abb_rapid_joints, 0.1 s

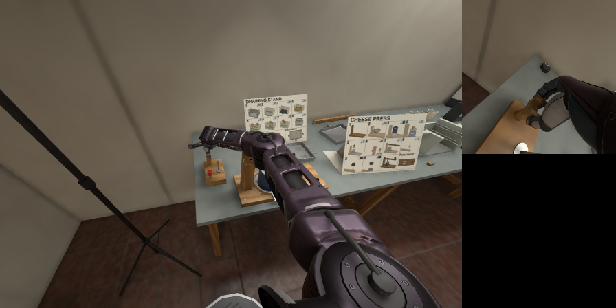R joints 79 29 -97 52 -122 49 -123, 688 -236 113, 0 0 -100, 95 -30 0, 32, tips 13 16 104, 20 60 105, 5 60 105, -8 34 49, -18 34 44. Torso joints 759. Base. Head -30 42. Camera 124 -44 637, 64 -37 -67, -50 -87 0
MoveAbsJ [79.1,29.4,-97.4,52.0,-121.6,48.9,-123.4], vmax, fine, tool0;
g_MoveTo 32.0;
Set_thumb [12.7,15.7,104.5];
Set_index [19.9,60.3,105.3];
Set_middle [5.2,60.2,105.3];
Set_ring [-8.2,34.0,48.7];
Set_little [-17.9,34.0,44.0];
Set_torso [758.9];
Set_base [0.0,0.0,0.0];
Set_head [-30.1,41.9];

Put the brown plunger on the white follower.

MoveAbsJ [80.0,30.0,-97.3,53.2,-121.4,49.9,-123.4], vmax, fine, tool0;
g_MoveTo 17.0;
Set_thumb [14.8,44.4,95.5];
Set_index [18.3,45.0,100.9];
Set_middle [4.5,44.7,99.8];
Set_ring [-8.2,34.5,47.8];
Set_little [-17.8,34.5,43.4];
Set_base [0.1,0.1,0.0];
